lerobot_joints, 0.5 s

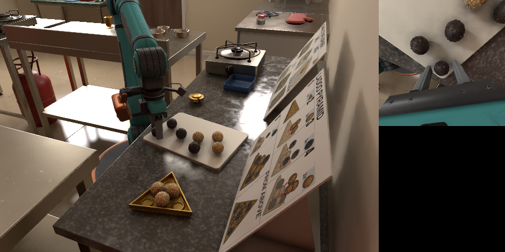R joints -4 -27 131 0 76 88, 374 24 33, 0 0 -100, 99 11 0, 50. Camera 1147 -57 528, -82 20 -53, 25 97 -2
{"j1.pos": -4.3, "j2.pos": -26.9, "j3.pos": 131.4, "j4.pos": 0.1, "j5.pos": 75.6, "j6.pos": 88.1, "grip.pos": 46}

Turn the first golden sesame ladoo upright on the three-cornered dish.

{"j1.pos": -3.6, "j2.pos": -24.9, "j3.pos": 125.4, "j4.pos": 0.5, "j5.pos": 80.6, "j6.pos": 79.8, "grip.pos": 46}
